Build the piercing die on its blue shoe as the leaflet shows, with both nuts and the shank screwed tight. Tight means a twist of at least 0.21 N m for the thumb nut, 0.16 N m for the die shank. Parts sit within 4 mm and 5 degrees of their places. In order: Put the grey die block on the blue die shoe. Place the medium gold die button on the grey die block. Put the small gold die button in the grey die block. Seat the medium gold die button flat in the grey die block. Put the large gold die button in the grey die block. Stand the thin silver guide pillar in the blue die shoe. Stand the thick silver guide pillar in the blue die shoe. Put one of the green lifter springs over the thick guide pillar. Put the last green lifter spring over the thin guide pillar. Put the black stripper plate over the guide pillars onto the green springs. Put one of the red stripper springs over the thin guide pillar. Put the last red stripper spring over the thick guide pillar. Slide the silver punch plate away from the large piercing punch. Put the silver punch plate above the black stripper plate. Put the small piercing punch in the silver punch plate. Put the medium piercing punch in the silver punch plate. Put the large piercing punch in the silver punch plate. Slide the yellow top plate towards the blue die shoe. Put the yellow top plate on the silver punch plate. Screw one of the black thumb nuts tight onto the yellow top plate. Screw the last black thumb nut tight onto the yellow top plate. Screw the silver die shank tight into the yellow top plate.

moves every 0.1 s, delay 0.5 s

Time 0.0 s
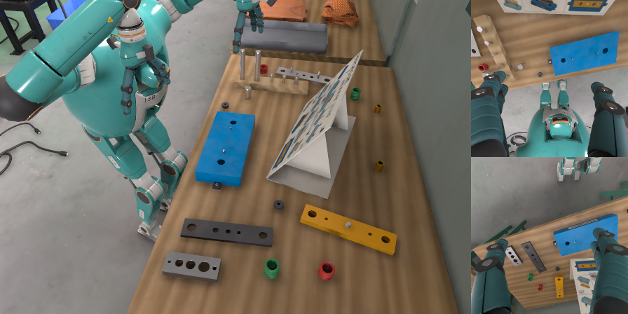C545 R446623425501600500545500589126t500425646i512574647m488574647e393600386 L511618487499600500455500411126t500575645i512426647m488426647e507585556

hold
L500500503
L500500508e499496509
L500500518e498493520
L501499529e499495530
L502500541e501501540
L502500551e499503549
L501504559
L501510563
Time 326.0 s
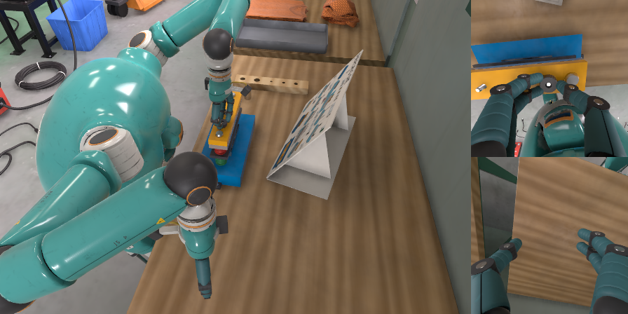C545 R489646321501600500487500599086t500448645i512551647m488551647e423616299 L492656436499600501451500413017t500518645i512482646m488485646e503595509

Lt500475486i500532485m500507497
L503500497500502500500
L503500496500515500500
L504500496499529500500e504508498
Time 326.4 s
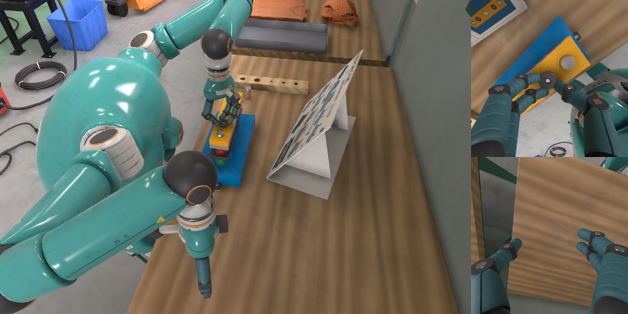C545 R488646321501600500487500599086t500448645i512551647m488551647e423616299 L492656437500600501417500445008t500514643i512478647m488500640e505599509

L504500496499536501500t500474486i500535484e505511497
L504500495499535501500e505510497
L503499496499522500500i500536483
L503499496499508500500
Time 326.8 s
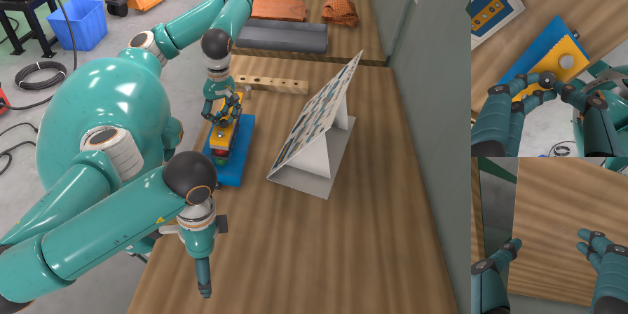C545 R488646321501600500487500599086t500448645i512551647m488551647e423616299 L492656437500600502414501448006t500514643i512478647m488505638e505599509

L503499496499502500500
hold
Lt500480491i500529489m500499501
L503498497t500493497i500510497
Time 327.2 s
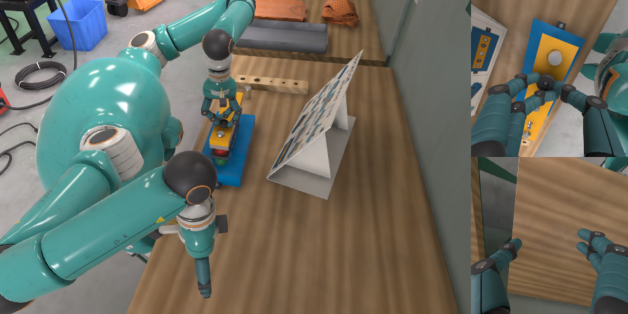C545 R488646321501600500487500599086t500448645i512551647m488551647e423616299 L492656436499600501400499494004t500513643i512478647m488508636e507603508

L503497497t500501500i500499500m500499500
Lt500502500i500498500m500497500
Lt500503500i500497500m500496500
L502499498t500502499i500495500m500495501
Lt500508500i500493500m500477507
Lt500510500i500497499m500474508
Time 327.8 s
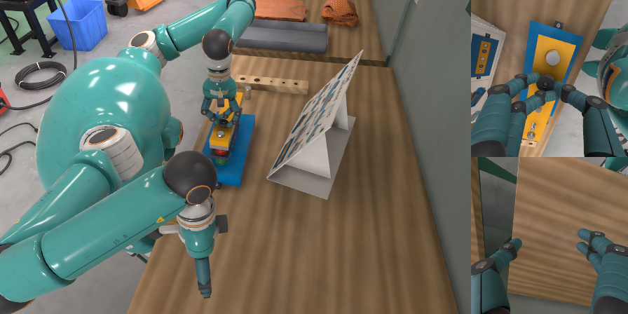C545 R488646321501600500487500599086t500448645i512551647m488551647e423616299 L492656436499600501400499498005t500514644i512477648m488508637e507603508

L501499500t500511501i500500499m500474508
L501497500t500503501i500502499m500473508
L501493500m500473507
L500486500t500497500m500475505
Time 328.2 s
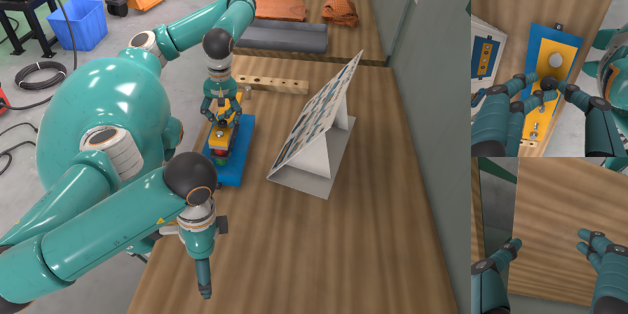C545 R489646321501600500487500599086t500448645i512551647m488551647e423616299 L492655435499600500400499498015t500521644i512473648m488504637e507603508

L500478500m500496501
L499480500m500505499
L499488500m500509499
L500494500499500500500
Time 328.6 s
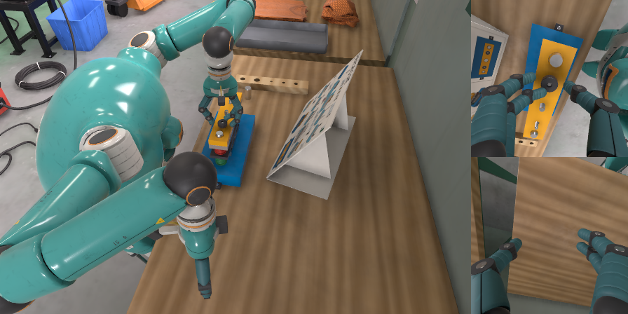C545 R488646321501600500487500599086t500448645i512551647m488551647e423616299 L493654435500600500400500498038t500530645i512472647m488479645e507602508

hold
hold
hold
B500500505
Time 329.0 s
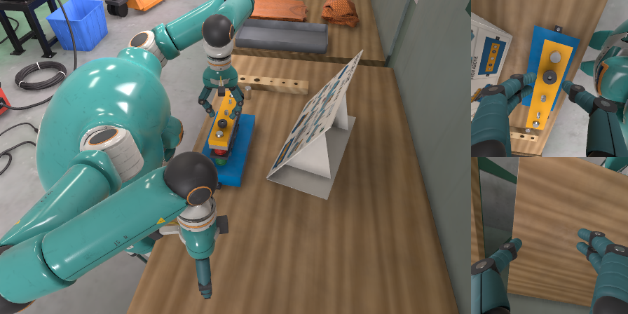C545 R489646321501600500487500599086t500448645i512551647m488551647e423616299 L493647435499600500400499498041t500528645i512472647m488467647e505599507

B500500519
B500499537
B500499550
B501499555
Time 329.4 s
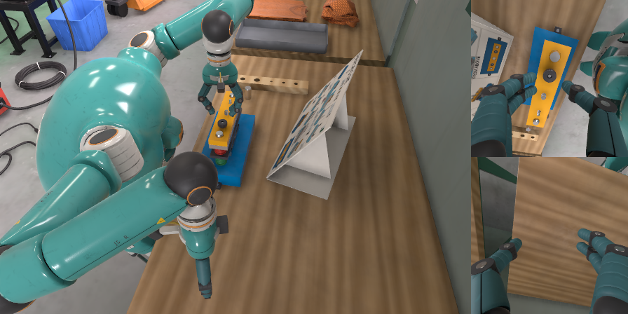C545 R489646321501600500487500599086t500448645i512551647m488551647e423616299 L493645435499600499400499498038t500528645i512472647m488473647e505599508

B501499550
B500499537
L500500500 B500499518
hold
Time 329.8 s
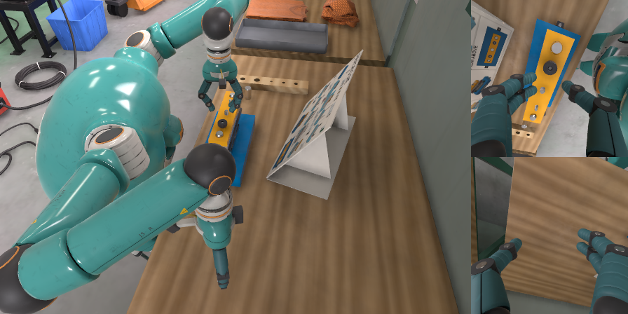C545 R499646328501600500477500597086t500448645i512551647m488551647e436616300 L492645442500600499401499488038t500528645i512472647m488473647e498599516

hold
hold
hold
L500500504500495500500t500503500i500498500m500497500
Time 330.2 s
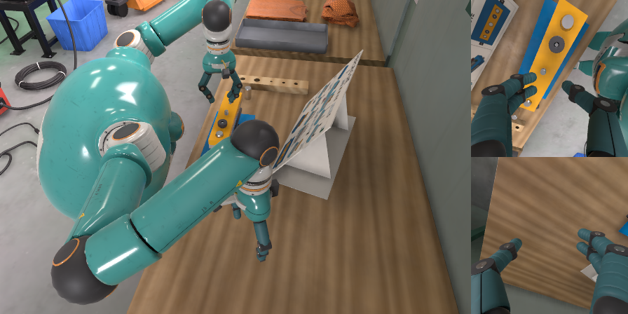C545 R511646339501600500466500594086t500448645i512551647m488551647e452616303 L491645451500600499403499477038t500528645i512472647m488473647e488599525

L500500509500489500500t500508500i500493500m500492500
L500500518500479500500
L500500527500469500500
L500499535500459500500i500497500e476493534
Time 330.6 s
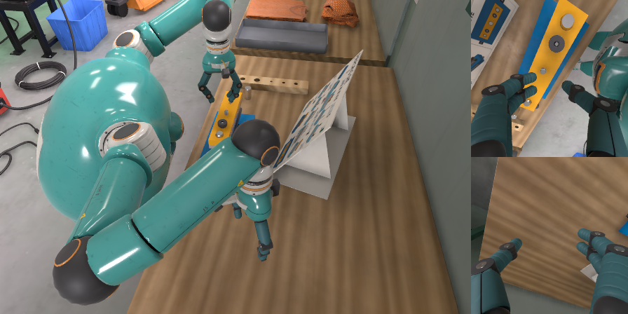C545 R511646338501600500467500594086t500448645i512551647m488551647e451616303 L491645450500600499403499477038t500528645i512472647m488473647e488599524

L500500540500452500500e470491536
L500500542500450500500e467493536
L500500543500449500500
L500501543500449500500
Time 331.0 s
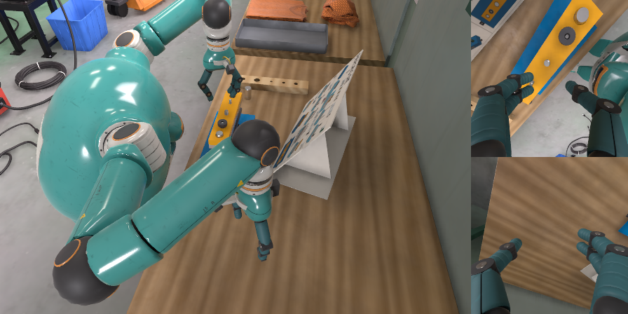C545 R511646338501600500467500594086t500448645i512551647m488551647e451616303 L491645456500600499411499455051t500535645i512467647m488467647e486598528

L500504543500449500500
L500514543499449501500e465507528
L500524542499449501500e466510526
L500535540500451500500e469513523
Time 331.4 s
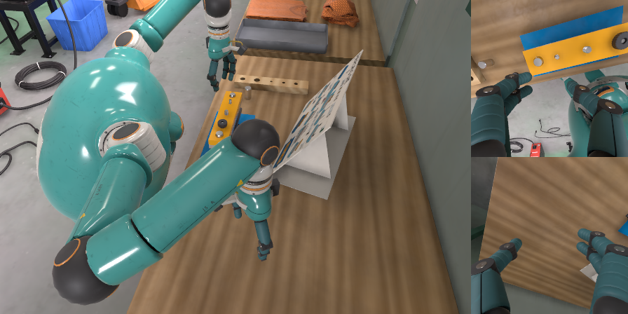C545 R511646338501600500466500594086t500448645i512551647m488551647e451616303 L491645476501600499471499404053t500536645i512465647m488465647e470595547

L501544538501455500500
L500549531500463500500
L500549522500473500500
L500545513500484500500
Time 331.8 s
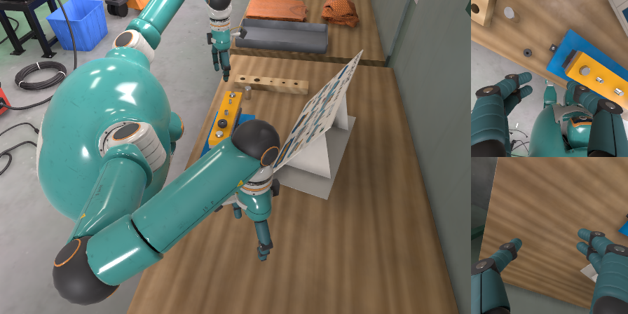C545 R511646338501600500466500594086t500448645i512551647m488551647e451616303 L491651494500600498546499411053t500536645i512465647m488465647e455598560

L500538505500493499500
L500526501
L500516500
L500507500
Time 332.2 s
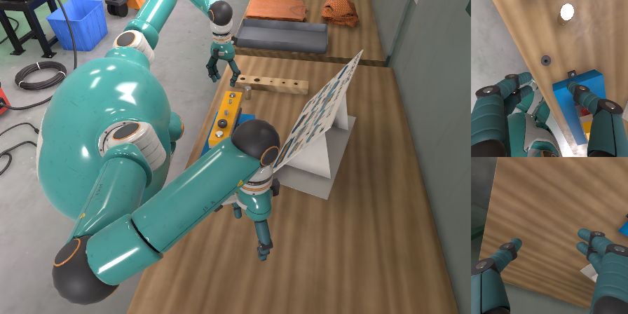C545 R511646338501600500466500594086t500448645i512551647m488551647e451616303 L491672508500600499586499450053t500536645i512465647m488465647e446606567

hold
L500500500
hold
L500501500t500496500i500504500m500504500
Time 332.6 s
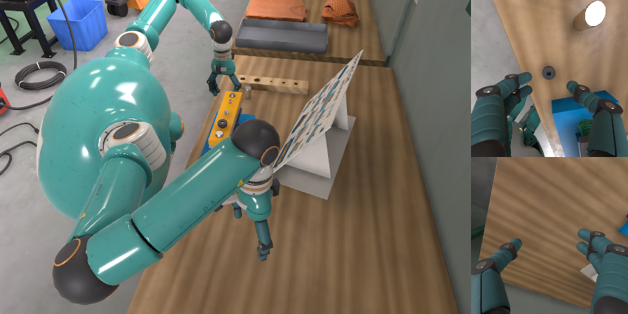C545 R511646338501600500467500594086t500448645i512551647m488551647e451616303 L491683509501600499590499455053t500536645i512465647m488465647e447611569

L501505500500500501500t500495500i500505500m500505500
L501510500m500505500
L501517501501500501500t500495500i500505500m500505500e507503498
L501521501501500502500t500495500i500505500m500505500
L501518500t500495500i500505500m500505500
L500513500t500495500i500505500m500505500
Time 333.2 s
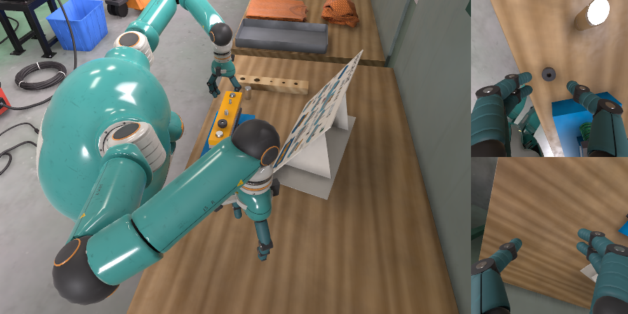C545 R511646338501600500467500594086t500448645i512551647m488551647e451616303 L491685509501600499589499455051t500534645i512467647m488466647e448612569

L500507500t500495500i500505500m500505500
L500502500t500495500i500505500m500505500
Lt500495500i500505500m500505500
Lt500496500i500505500m500505500
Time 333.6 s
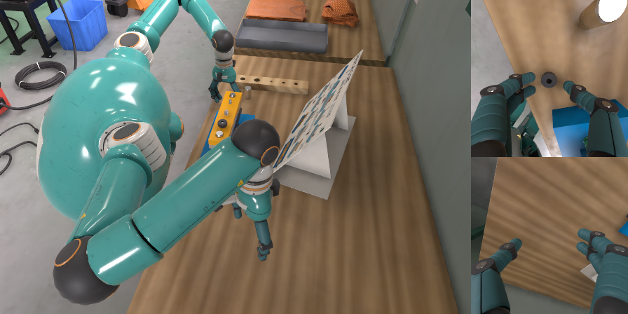C545 R511646338501600500466500594086t500448645i512551647m488551647e451616303 L492692509498600500589501455039t500528645i512472647m488472647e451614568

Lt500496500i500505500m500505500
Lt500496500i500505500m500505500
Lt500501500i500505500m500500499
Lt500493498i500505498m500506498
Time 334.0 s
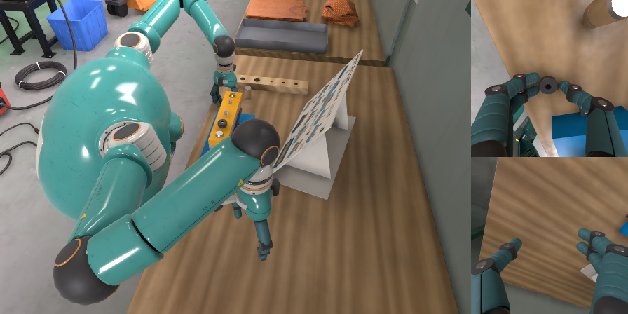C545 R511646338501600500467500594086t500448645i512551647m488551647e451616303 L492695509498600500589501455028t500523645i512478647m488478647e452615568

Lt500481492i500514494m500515494
Lt500470485i500520491m500523491
Lt500477489i500516493m500518493
Lt500477489i500517493m500519493
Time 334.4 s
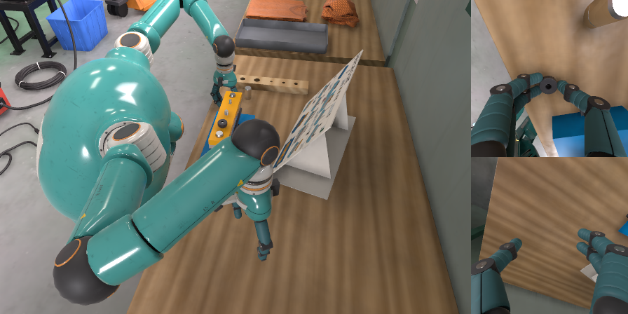C545 R511646338501600500467500594086t500448645i512551647m488551647e451616303 L492695509498600500589501455021t500520646i512482647m488481647e452615568

hold
hold
L500496500
L500491500
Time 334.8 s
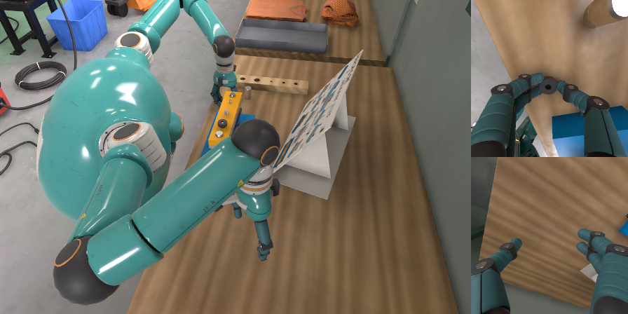C545 R511646338501600500467500594086t500448645i512551647m488551647e451616303 L492695509499600500589501455017t500518645i512484646m488482646e452615568

L499482499500499500500
L498474497500497500500
L495466492500491500500
L492460485500483500500
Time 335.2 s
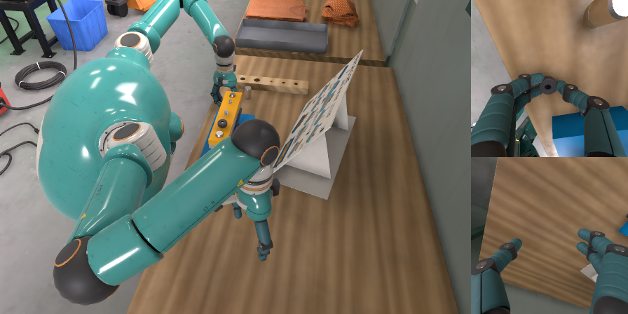C545 R511646338501600500467500594086t500448645i512551647m488551647e451616303 L492695509498600500589501455017t500517645i512484646m488482647e452615568

L489457477500474500500t500476489i500518493m500521492e503477491
L487456470500466500500t500474486i500521491m500523490e508474487
L489456465499460500500t500471484i500523489m500526488e513473482
L493457462499457500500t500469483i500524489m500527488e517471478
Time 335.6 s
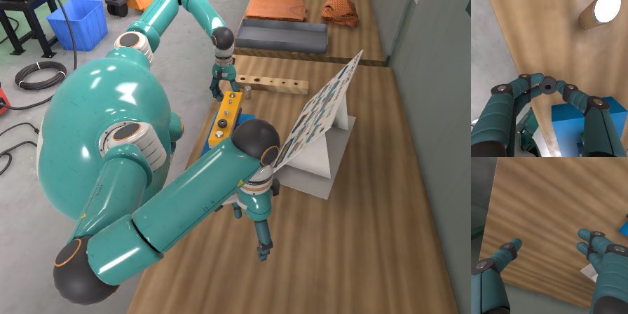C545 R511646338501600500467500594086t500448645i512551647m488551647e451616303 L490684508499600500592501461017t500517645i512484646m488482647e449611568

L498458462499455500500e518469473
L503461462499454500500e517469470
L509468463499454501500e517471467
L515476465499454501500e517474466
